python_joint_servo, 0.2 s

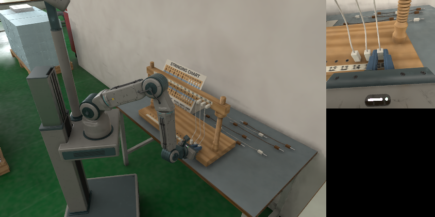R joints 22 58 -12 113 116 75 14, 605 -124 69, 80 50 -34, 53 -85 0, 13. Torso joints 476. Base. Camera 285 -1073 977, 11 83 -55, 99 -13 0
arm.servo_j([0.387, 1.004, -0.214, 1.977, 2.019, 1.304, 0.247])
arm.gripper.move(0.013)
torso.move(0.476)
base.move(0.000, 0.000, 0.000)

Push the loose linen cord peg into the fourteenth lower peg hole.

arm.servo_j([0.388, 1.011, -0.213, 1.973, 2.021, 1.304, 0.245])
arm.gripper.move(0.000)
